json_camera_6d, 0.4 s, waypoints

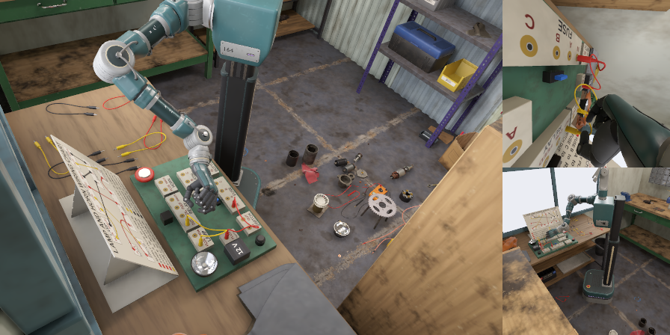R -173 129 1108, -51 85 -14, 84 45 -30, 7, tips 17 31 107, 18 63 108, 6 44 74, -10 40 66, -21 39 59. Base. Camera 1791, 14 -66 -74
{"arm": {"position": [-0.173, 0.129, 1.108], "rotation": [0.190, 0.265, 0.945, 0.841, 0.452, -0.296], "gripper": 0.007, "thumb": [0.017, 0.031, 0.107], "index": [0.018, 0.063, 0.108], "middle": [0.006, 0.044, 0.074], "ring": [-0.010, 0.040, 0.066], "little": [-0.021, 0.039, 0.059]}, "base": [0.000, 0.000, 0.000]}

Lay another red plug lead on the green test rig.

{"arm": {"position": [-0.159, 0.072, 1.071], "rotation": [0.197, 0.247, 0.949, 0.840, 0.457, -0.293], "gripper": 0.008, "thumb": [0.017, 0.031, 0.107], "index": [0.017, 0.063, 0.108], "middle": [0.006, 0.044, 0.074], "ring": [-0.010, 0.041, 0.065], "little": [-0.021, 0.039, 0.059]}, "base": [0.000, 0.000, 0.000]}
